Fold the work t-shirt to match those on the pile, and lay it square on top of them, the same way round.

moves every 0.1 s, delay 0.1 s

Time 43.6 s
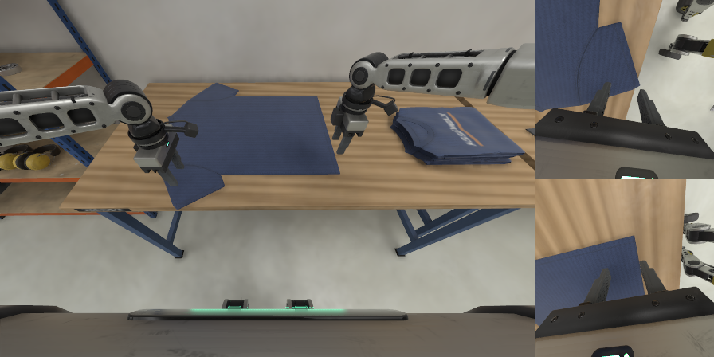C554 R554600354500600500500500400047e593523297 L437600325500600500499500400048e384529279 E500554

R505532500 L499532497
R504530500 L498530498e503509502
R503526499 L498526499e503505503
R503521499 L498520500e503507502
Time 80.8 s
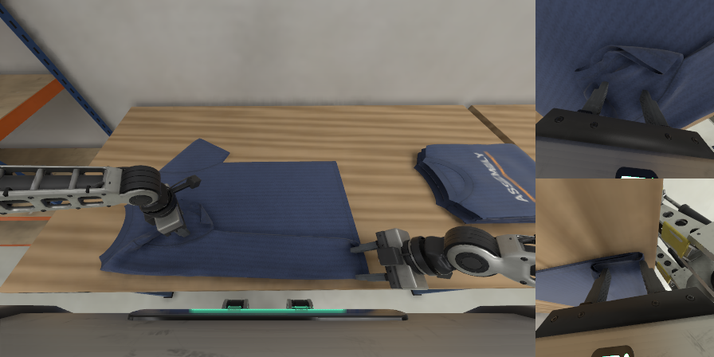C554 R555622273449586507496506400059e629529239 L438623301497600506549507413065e380537272 E500554

R501500504500500500508 L498501505500500500509
R501501505 L497501505
R500500506501500500508 L497501504500500501509
R501500506 L496501505
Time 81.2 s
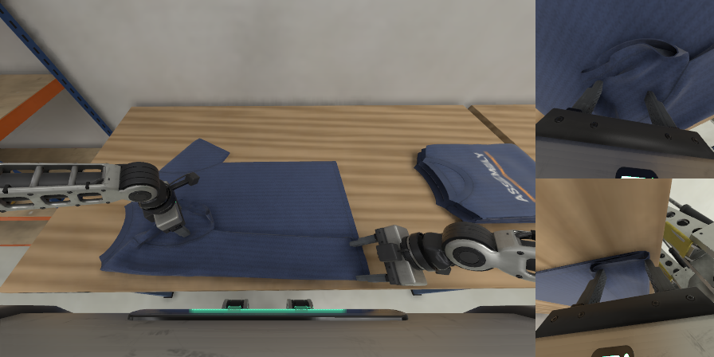C554 R555622275450586507496506400075e629529240 L437623302497600506550506413083e380537271 E500554

R501500505500500500508 L496501505501500500509
R500500505 L496501505
R500500505500500500508 L496501504501500500509
R500500506 L496501506
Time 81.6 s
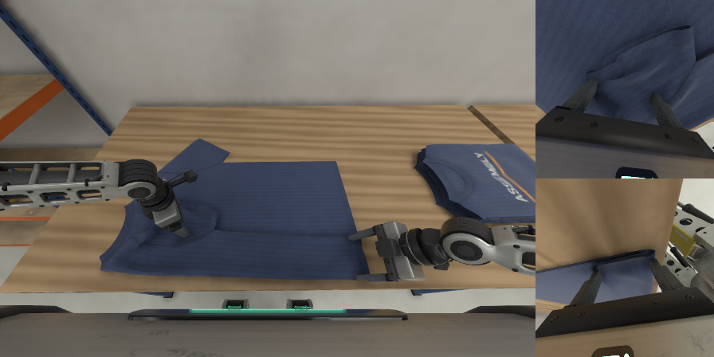C554 R555622277450586507496506400092e629529241 L436623304497600506550507413101e380537271 E500554

R500501505501500500508 L497501505500500501508
R500501505 L497501506
R500501504 L497501505
R500501504 L497501504
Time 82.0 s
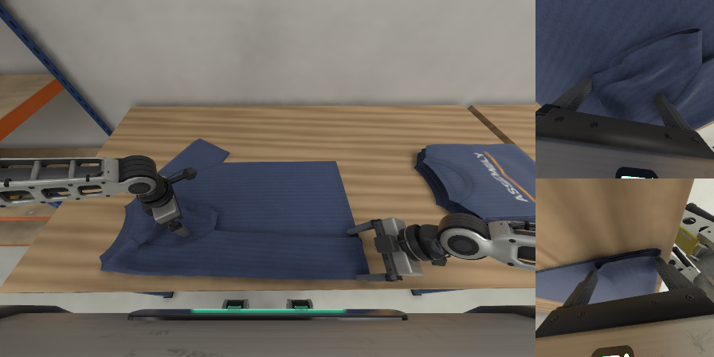C554 R555622279449586507496506400100e628530242 L435623306497600505549506413110e380536271 E500554

hold
hold
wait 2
R500496501 L499498501
R500492502 L498496503
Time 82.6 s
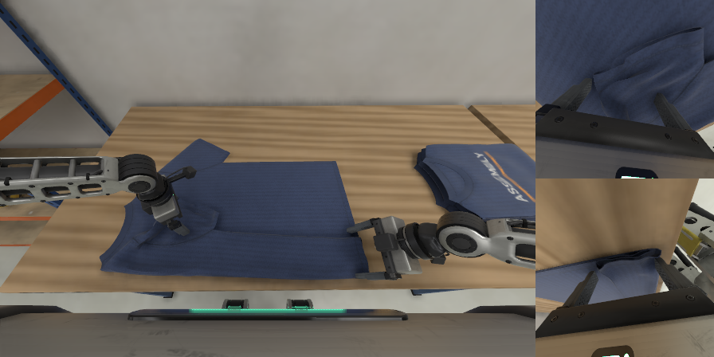C554 R555622280449586507496506400100e628530243 L435623307497600506549506413110e380536271 E500554

R500488505 L495495509
R500486510 L492494515
R501484517 L490492518
R501484521500500499500 L490491518
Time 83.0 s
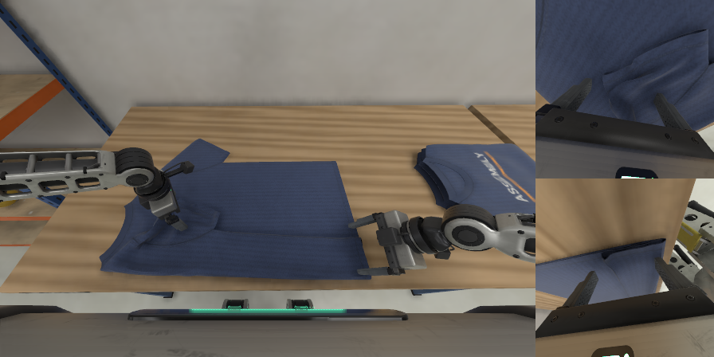C554 R555617283450586508496507400100e629529241 L432621310497600506550507413110e380535271 E500554

R500489523499500497500 L493491514
R499495524499500494489 L497491510
R500497529499500492500 L499490509
R500496534499500491490 L499489510
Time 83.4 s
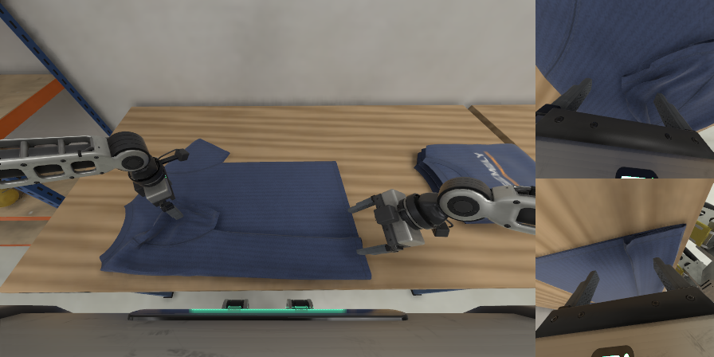C554 R555612292454588507497506400089e628529247 L429617317497600506550507413110e380533272 E500554

R500495538499500490500 L499487511
R501495541499500488489 L499486511
R501496543499500488500 L498486511
R501496544499500488490 L498486512e502491505
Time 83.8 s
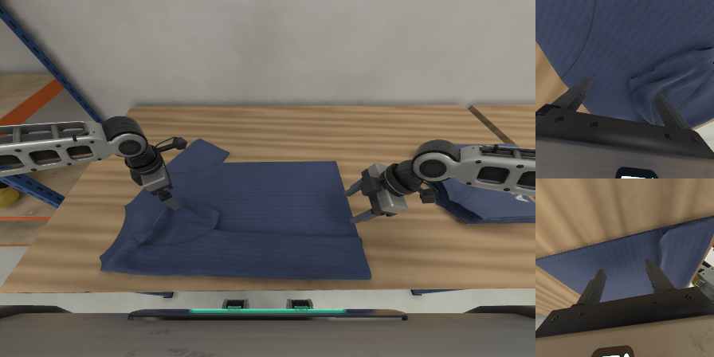C554 R556610309468595505498504400068e623529263 L429611321496600506549507413110e380532273 E500554

R501496543498499488500 L499486513e503492506
R500495541499499488489 L500486513
R500496538499500489500 L500487512
R501497535499500490489 L499488510
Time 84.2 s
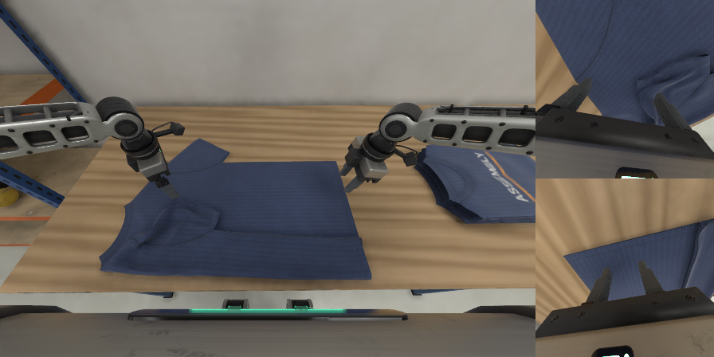C554 R556608328486599502499502400047e613528280 L428604327496600506549507413110e381529275 E500554

R501497531499500491500 L498489509
R501497525500500493500 L499492507
R501499514500500496500 L499496504
hold
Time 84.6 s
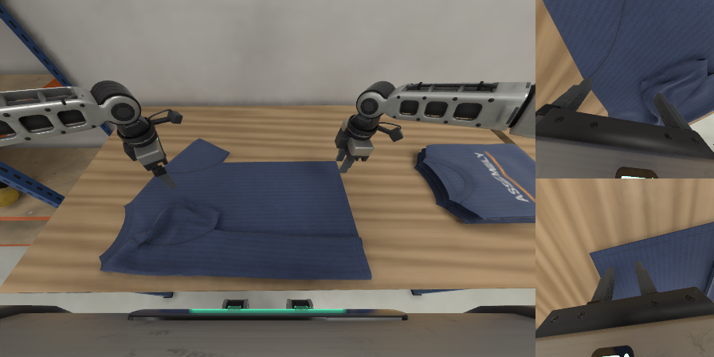C554 R556607341499600500499500400036e602528291 L428600331497600506550507413110e382527276 E500554

hold
R501500500501500500500
L500500500
R500500500
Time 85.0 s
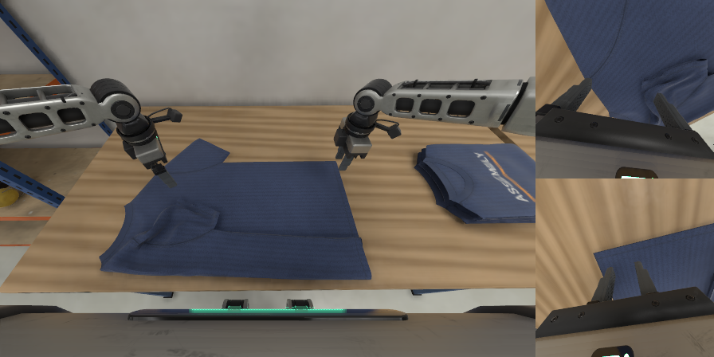C554 R556607343500600500499500400036e601528292 L428600331496600506549507413110e382527276 E500554

R498500500 L499500499 B500500498
R498500501500499500500 L498500498500499500500 B500500496
R497500501 L497500498 B501500493
R496501501500499500500 L496500497500499500500 B501500490
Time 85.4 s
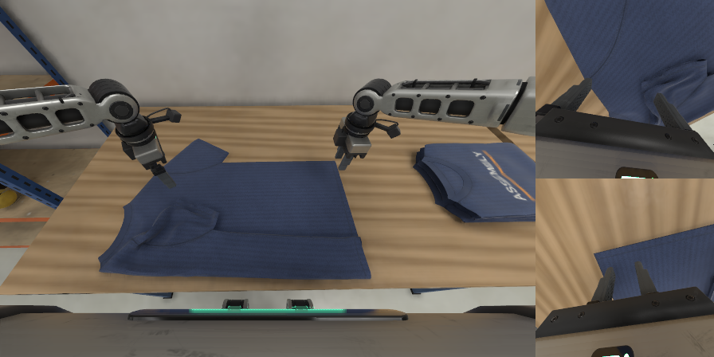C554 R556607343500600501500501400036e601528292 L427599331496600506550507414110e382527276 E500554

R494501502500499500500 L495500495500499500500 B501500487
R492500502500498500500 L493500494500498500500 B501500485
R489499503500497500500 L491500492500497500500 B501500483
R487500504500497500500 L489501491500497500500 B502500481
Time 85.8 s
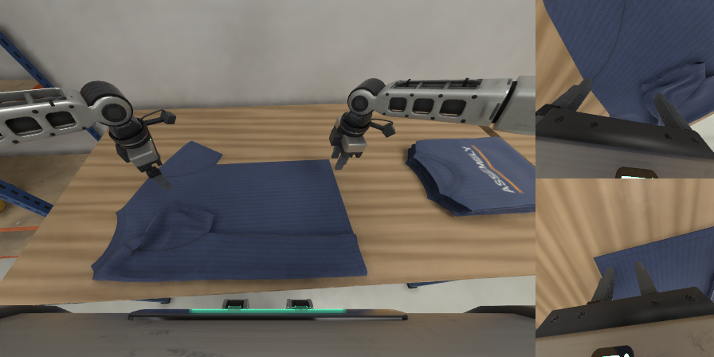C554 R553607344500600501503501400036e599528294 L425599328496600506552507415110e380527273 E500554

R486500504500497500500 L488500490500497500500 B502500480
R485500505500497500500 L487500488500496500500 B502500479
R483500504500496500500 L486500487500496500500 B502500478
R482500504500496500500 L486500487500496500500 B502500477
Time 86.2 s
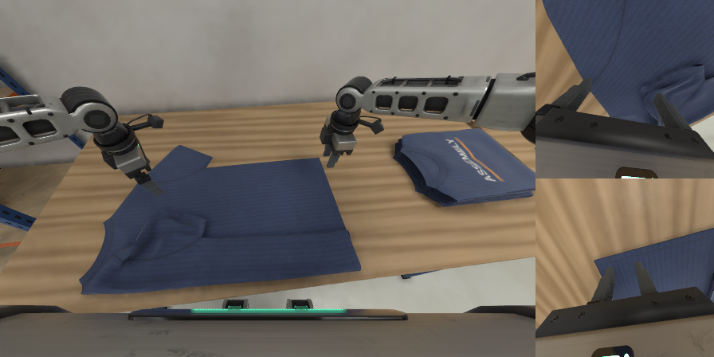C554 R546607346500600501507501400036e594529297 L419599323496600506557507418110e376527266 E500554

R482500505500496500500 L486500487500496500500 B501500478
R481500504500495500500 L486500485500496500500 B501500479
R481500504500495500500 L485500485500496500500 B502500479
R482500504500496500500 L486500486499496500500 B502500480
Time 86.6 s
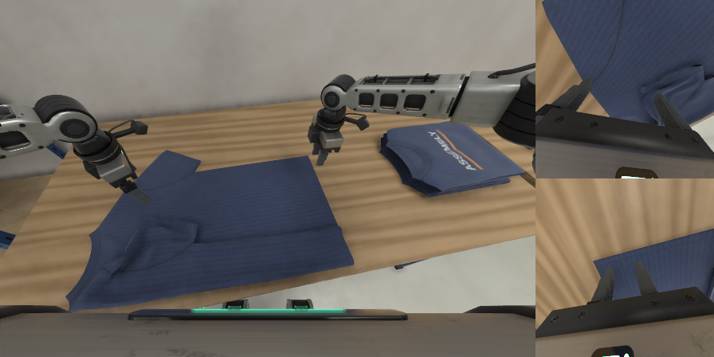C554 R538607348500600500515500401036e588530301 L413599317496600506562507422110e373527258 E500554

R483500504500497500500 L487500487499496500500 B501500482
R483500503500496500500e487498505 L488500487500496500500 B501500485
R484500502501496500500e486498506 L489500487500496500500 B501500487
R486500503500497500500 L490500489500497500500 B501500489
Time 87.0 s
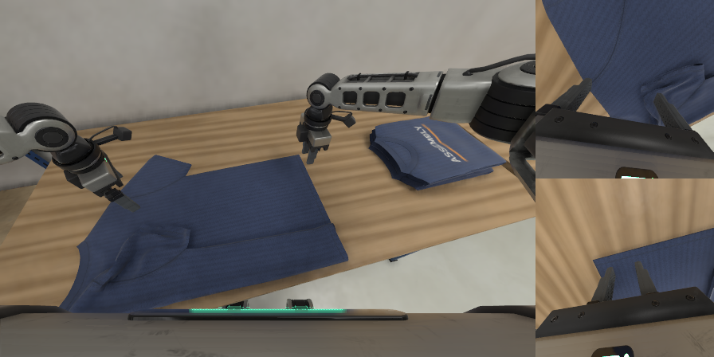C554 R530607349501600500520500402036e582530303 L407599311495600506567507426110e371526251 E500554

R489500502500498500500 L492500491500498500500 B501500492
R490500501500498500500 L494501492500498500500 B501500495
R492500502500498500500 L495500494500498500500
R494500501 L496500496
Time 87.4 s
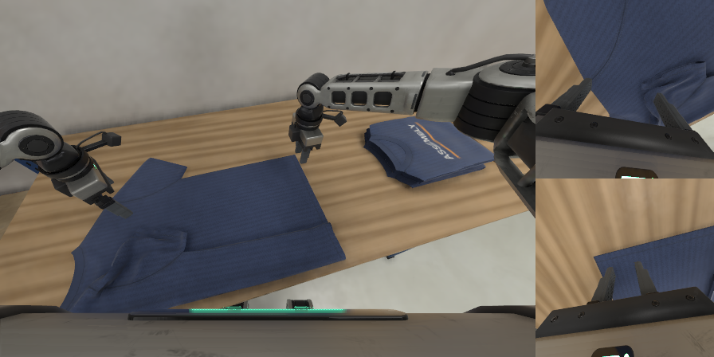C554 R526607350501600500524500403036e577531304 L404600307495600505569507428110e370526245 E500554

R496500501 L497500497500499500500
R497500501500499500500 L498500498
L499500499
hold
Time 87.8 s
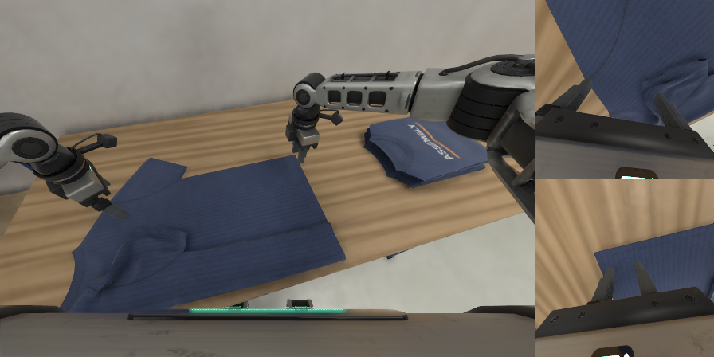C554 R524607350501600500525500403036e576531305 L402600306495600505570507429110e370526243 E500554

hold
R500501502 L497502514499504500500
R499503503 L493504528499507499488
R499504504 L492506534499508499500
R500504504 L492507534499508499483
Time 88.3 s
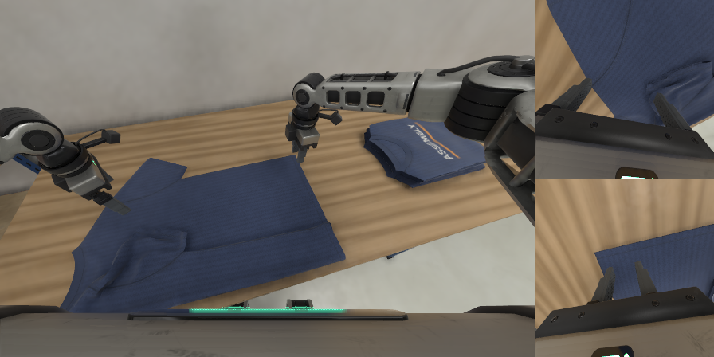C554 R524608351501600500526500403036e575532305 L401601312496600505566506425102e370526248 E500554

R499505505 L494506533499509499500
R498506505 L494505533499509500488
R498506506 L494504533499508500500
R499506506 L494503533499508499488
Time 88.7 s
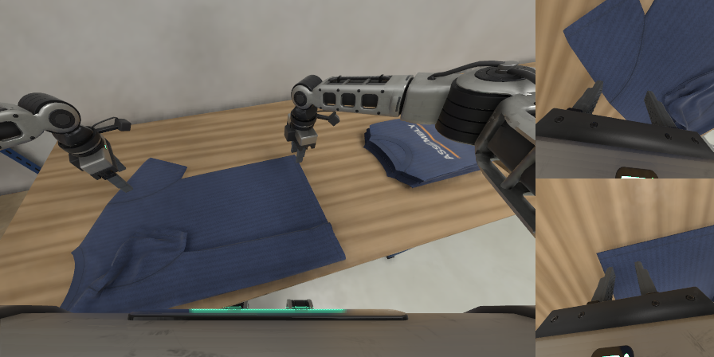C554 R523610353501600500526500403036e573533305 L398603327498600503556503417073e374528261 E500554

R500506506 L494503533499508499500
R499507507 L494503532499508500487e516501528
R499506507 L494504532499508500500
R499505506 L495505532500508500488
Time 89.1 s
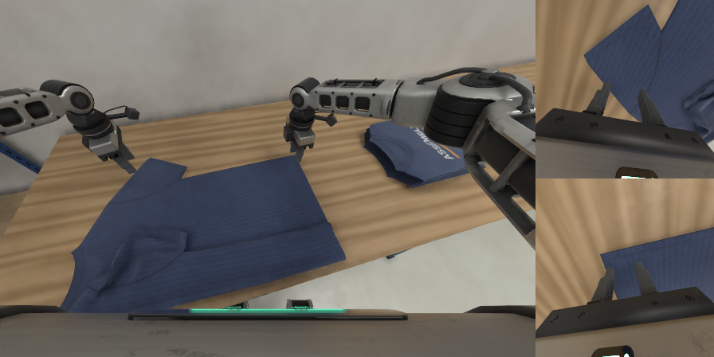C554 R523613356501600500525500403036e569535306 L395605342500600500545501411048e381530274 E500554

R499505506 L496509523500505500500
R500506506 L497513515
R500505505 L497516512
R499504505 L498517513
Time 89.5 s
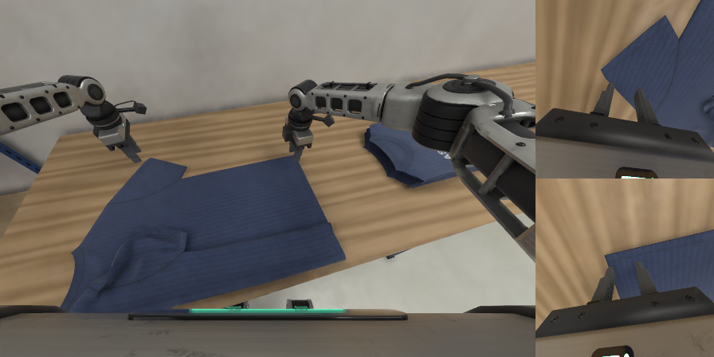C554 R523615359501600500525500403036e566538306 L394609352500600500538500407036e388533284 E500554

R499503505500501500500 L498517512
R499502503 L498515510
R499501501 L498509505
hold
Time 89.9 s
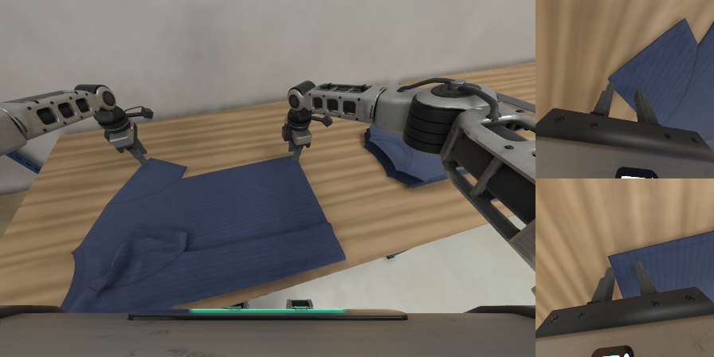C554 R522617361500600500525500403036e563539306 L393616357500600500538500407036e395538289 E500554

L500500500
hold
hold
R500503501 L500502500
R500505501 L499504500
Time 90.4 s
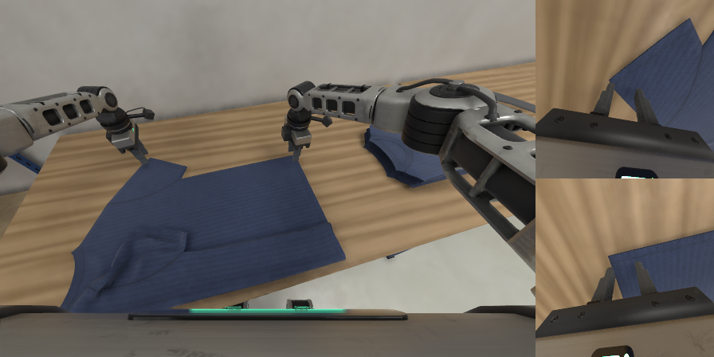C554 R522617361501600500525500403036e563539306 L393617358500600500538500408036e396539290 E500554

R500506500 L499505500
R500505501 L500505500
R500505501500500501500 L501505500
R500505501 L501505500
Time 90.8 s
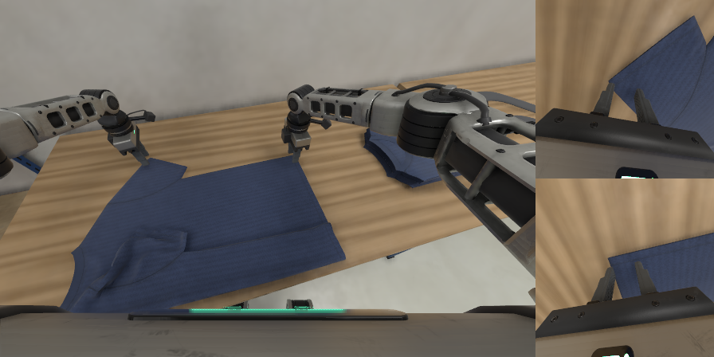C554 R522619361500600500525500403036e562541306 L392619358500600500538500408036e396540290 E500554

R500505501 L500506500500500499500
R499505501 L500505500
R500505500 L500504500
R501504500 L500504500
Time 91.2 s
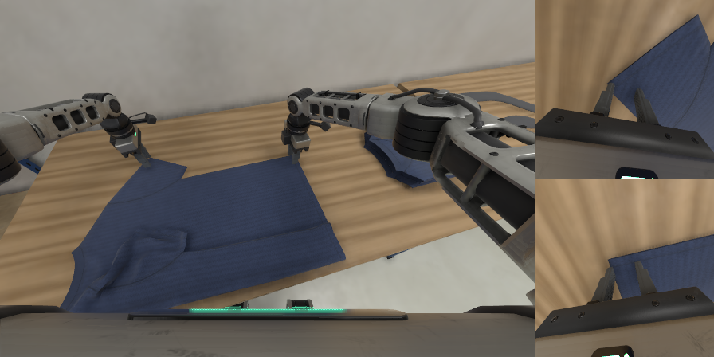C554 R522622361500600500525500403036e561542306 L393621358501600500538500408036e397541290 E500554

R501503501 L500504500
R500503500 L500504500
R500504499 L501504500
R500504500 L501504500
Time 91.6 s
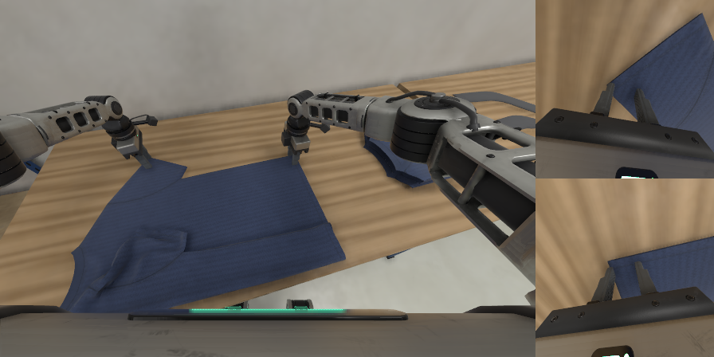C554 R522623361500600500525500403036e560543306 L392623358501600500538500408036e398542291 E500554

R500504500 L500503500
R500504500 L499503500
R500505500 L499504500
R500500500 L500499500
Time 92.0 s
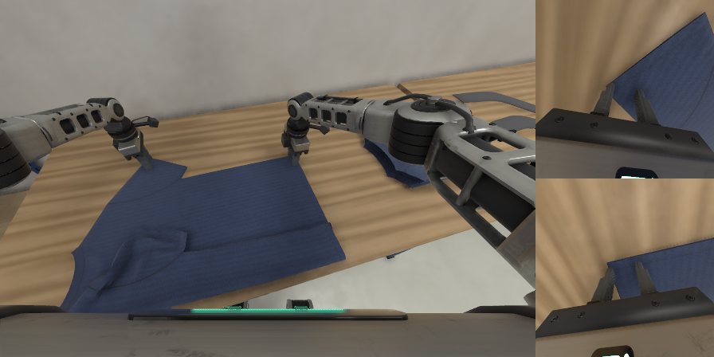C554 R522625362500600500525500403036e560544306 L393624358501600500538500408036e399543291 E500554

L500499500
hold
hold
hold
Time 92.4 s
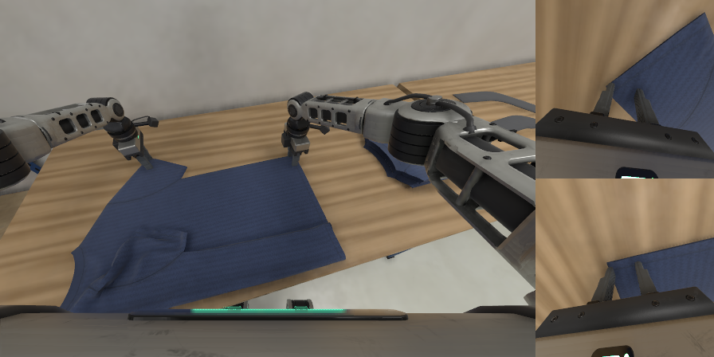C554 R522624361500600500525500403036e560544305 L393624358501600500538500408036e399543291 E500554

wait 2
R500502500 L500502500
L500503500
R500503500 L500503500
L500504500
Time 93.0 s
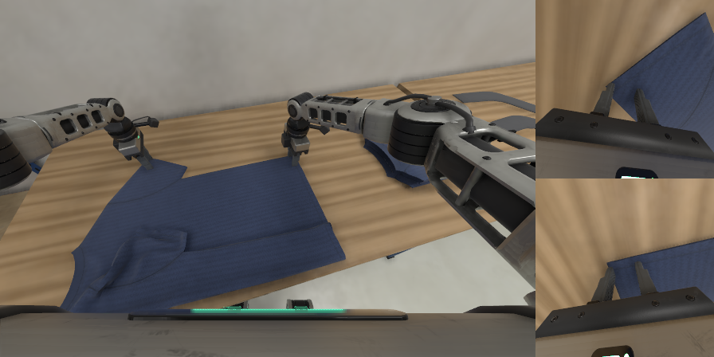C554 R522624362500600500525500403036e560544305 L393624358501600500538500408036e399543291 E500554

hold
R500504500500499500495 L500504500500500500495
hold
R500503500500500500500 L500504500500500500495
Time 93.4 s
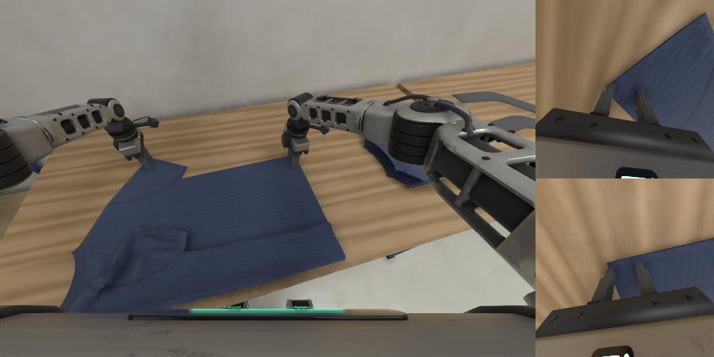C554 R522625362500600500525500403031e559544306 L393625358501600501538500408036e399543291 E500554

hold
R500504501
hold
L500503500
hold
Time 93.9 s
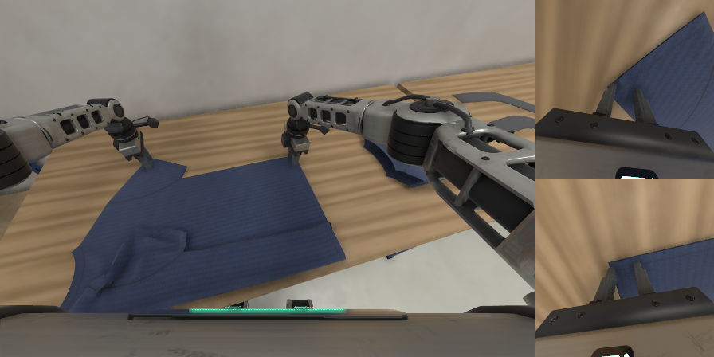C554 R522625362500600500525500403031e559544306 L393625358501600501538500408032e399543291 E500554

R500503500500500500495 L500504500499500501495
hold
hold
hold
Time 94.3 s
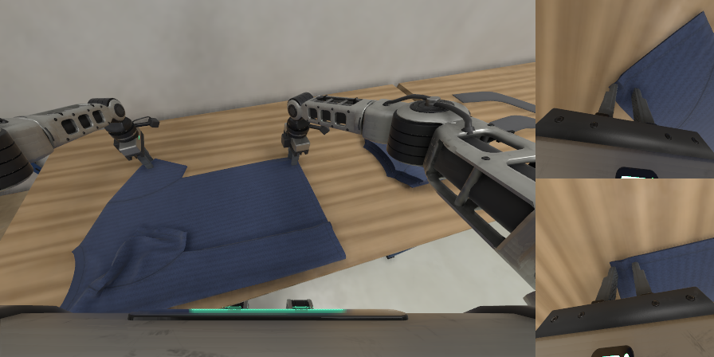C554 R522625361500600500525500403026e559544306 L393624358500600500538500408027e399543291 E500554

R500504501500500500495 L499504500500500500495
hold
hold
hold
R500503501501500500495 L500503500499500500495
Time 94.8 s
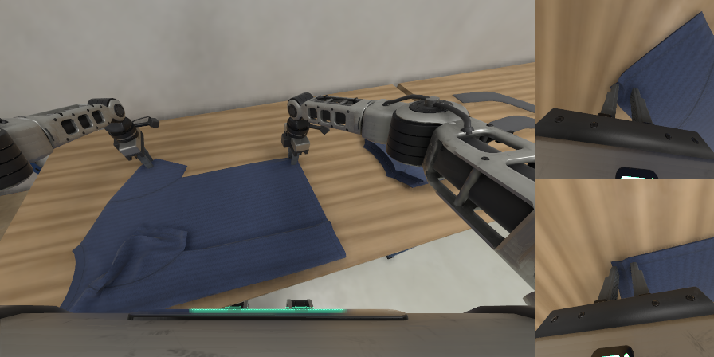C554 R522625362500600499525500403022e559544306 L393625358500600501538500408022e399543291 E500554

L500504500
R500504501500500500495 L500504500500500500495
hold
R500503500500500500496 L500504499500501500496
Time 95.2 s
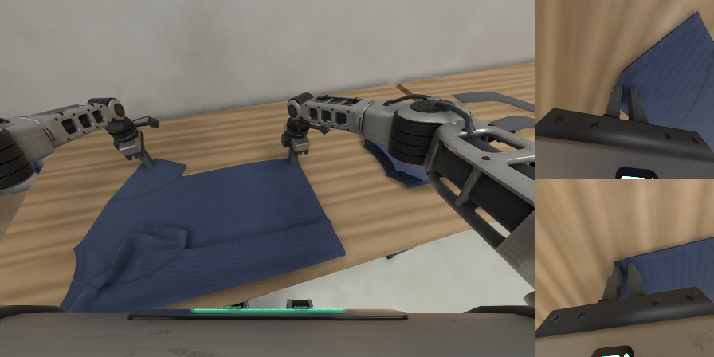C554 R522625362500600500525500403013e559544306 L393624358500600500538500408013e399544291 E500554

hold
R500504500500500500497 L499504500499500500497
hold
hold
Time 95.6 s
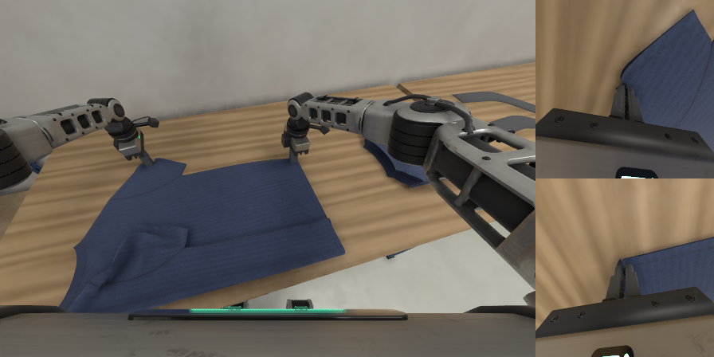C554 R522625362500600500525500403005e560544306 L393624358501600500538500407003e399544291 E500554

hold
hold
R500503500500500500490
hold
hold
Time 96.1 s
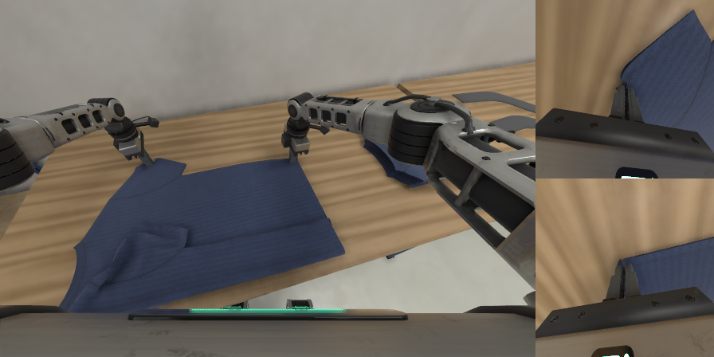C554 R522624362500600500525500403004e560544306 L393625358501600500538500408003e400544292 E500554

R500504500
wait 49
R499500500 L499497499501500501500
R499496500501500500500 L499489499502500502500
R500493500503500500500 L499485499502500502500
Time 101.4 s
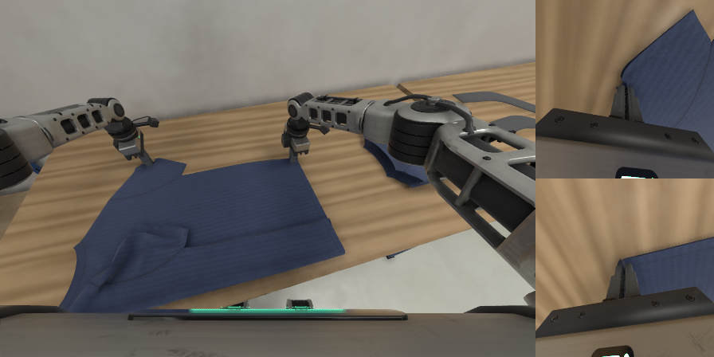C554 R522624361500600500525500403004e560544305 L393624358500600501538501407003e398543290 E500554

R501493500503500500500 L500484497503500501500
R501494500503500501500 L500483496503500500500
R500493499504500501500 L499483495503500501500
R500492498504500501500 L501480494504501501500
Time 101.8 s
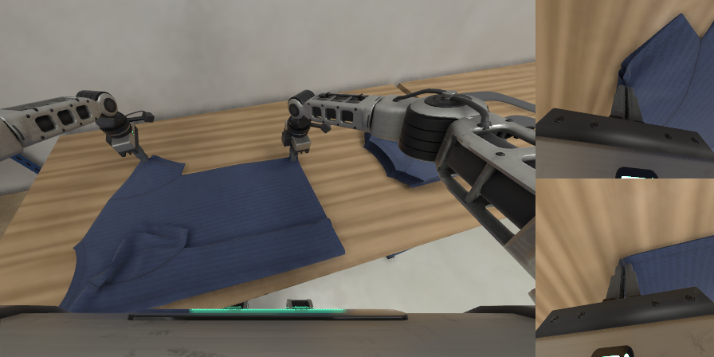C554 R522622361499600504525504403004e564542305 L392617357498600505538505408003e392538286 E500554

R501491498504500501500 L503478493505501501500
R501491497505500502500 L504476491505501501500
R501491495505500502500 L504475489505501501500
R502490494505500501500 L504475487505501501500
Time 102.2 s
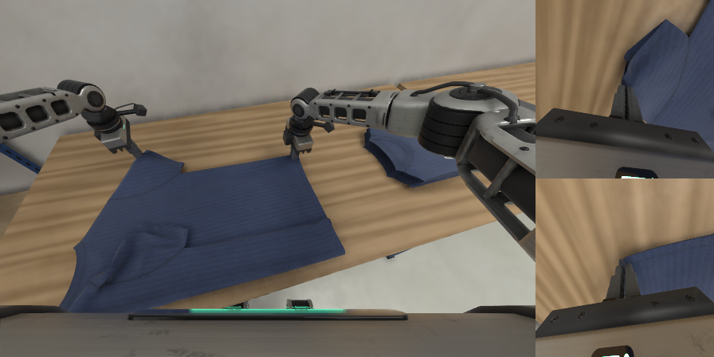C554 R523618360497599511525512404004e571539305 L393607353496599512536513408003e384533278 E500554

R502490493506500501500 L504476484505501502500
R502491492506500502500 L505477482505502502500
R502491490505500502500 L506478480505502501500
R502492490505500501500e514490496 L507480479505502501500
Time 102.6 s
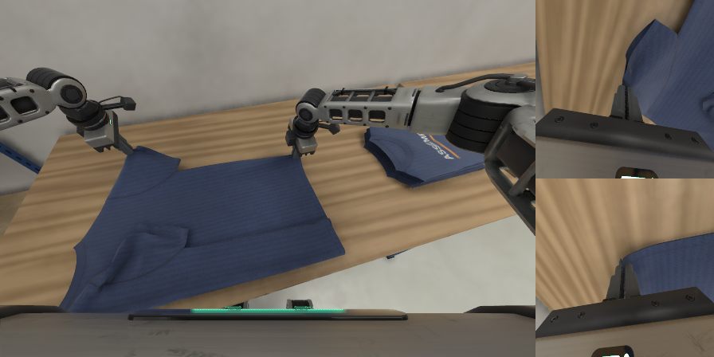C554 R523613357495598520524521405004e579536303 L395596346494598520534521408003e377529268 E500554

R502492491506500501500 L508482477505502502500
R503494491506500501500 L508484477506502502500
R504495491506500502500 L507486477506502502500
R503495491506500502500 L505488476505502502500
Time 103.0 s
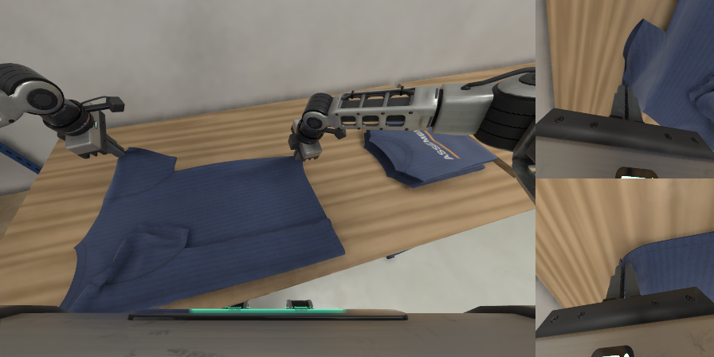C554 R524610353493596528524529407004e585532301 L399588336492595529531530410003e372526256 E500554

R503497489505500501500 L505490475504503502500
R503498489505500501500 L506493475505503502500
R503498490505500501500 L507495475505502502500
R503499491505500501500 L507497476504502502500
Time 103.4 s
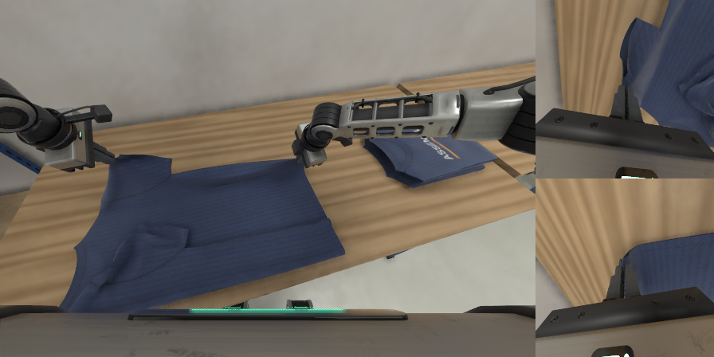C554 R526608348491593537523538410004e591532298 L401583326490592538526539412003e370525243 E500554

R503499491505500501500 L506500478504502502500
R502500492504499502500 L505501480504502502500
R502500494504500501500 L505501482503502502500e500501482
R502500494504500501500e504499497 L504501484502501502500e500502484
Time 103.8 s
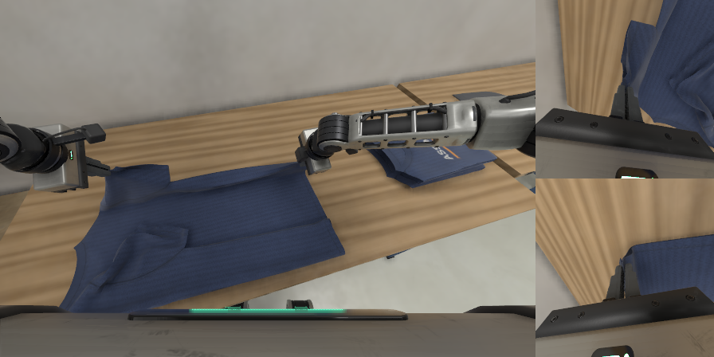C554 R527608344489590543523544413004e595533296 L404583316488589544522546414003e369524233 E500554

R501501494503500501500e505499497 L503501486502501501500e501501485
R501501495502500501500 L503502488502501501500e500499486
R501502496502500500500 L502503490502501501500
L501502495
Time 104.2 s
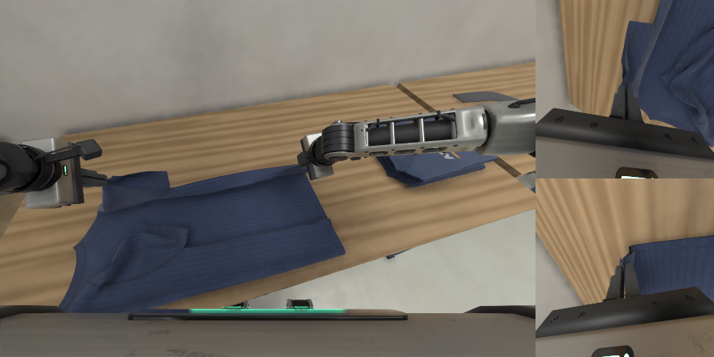C554 R527608342488587547522549415004e597533294 L405583309487587547519549415003e369524226 E500554

hold
hold
hold
hold
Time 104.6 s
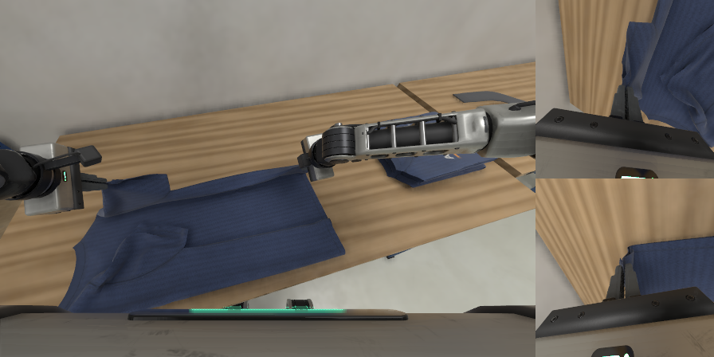C554 R528608341488587548522550416004e598533294 L406583308487587548519550416003e370524224 E500554

hold
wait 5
R500500501
R500500502 L500500502 B498500500
R500500504 L500500504 B496500500
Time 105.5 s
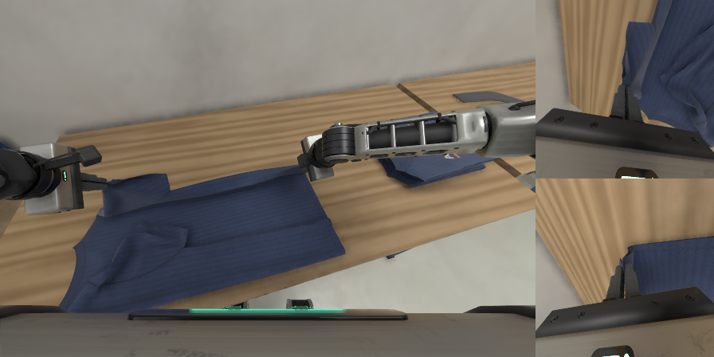C554 R527608342488587548522550416004e597533294 L406583308487587548519550416003e370524225 E500554

R500499506 L500499505 B494500500
R500499507 L500499507 B493500500
R500500508 L500500509 B491500500
R500500510 L500500510 B490500500
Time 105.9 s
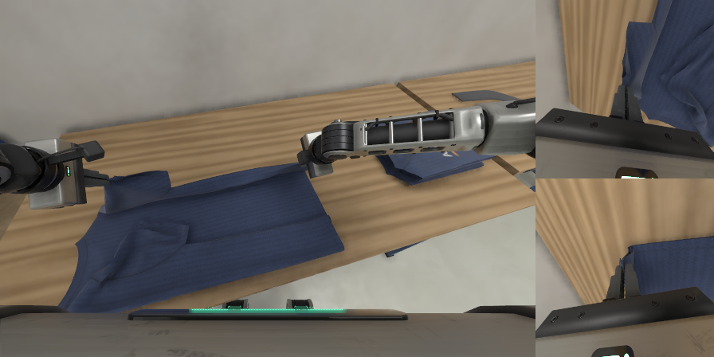C554 R528608344488587548522549416004e597533295 L406583311487587548519550415003e369524228 E500554

R500500512 L500500511 B488500500
R500500513 L500500513 B487500500
R500500513 L500500514 B486500500
R500499514 L500500514 B486500500
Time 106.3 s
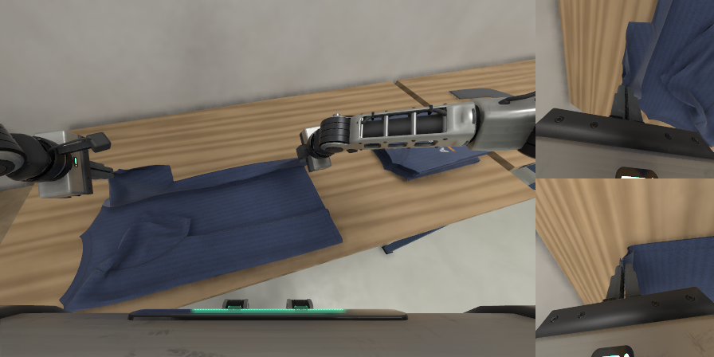C554 R527608350488587548522549416004e595533296 L406583316487587548519550415003e369524233 E500554

R500499515 L500500515 B485500500
R500500516 L500500515 B484500500
R501500516 L500500515 B484500500
R500500515 L500499515 B484500500
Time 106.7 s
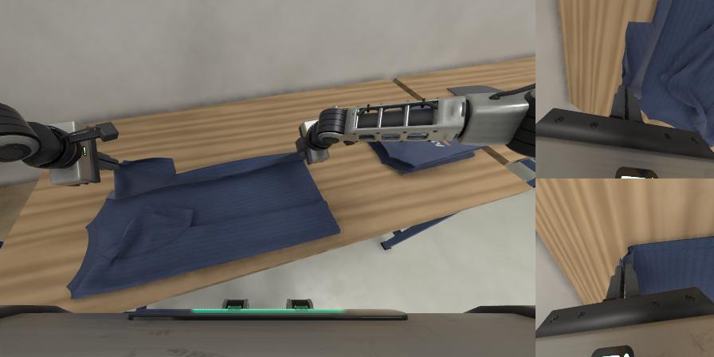C554 R528608356488587548522549416004e593533298 L406583323487587548519550415003e369525240 E500554

R500500515 L500500516 B484500500
R500500515 L500500515 B485500500
R500500514 L500500514 B486500500
R500500513e494497503 L500500513 B487500500
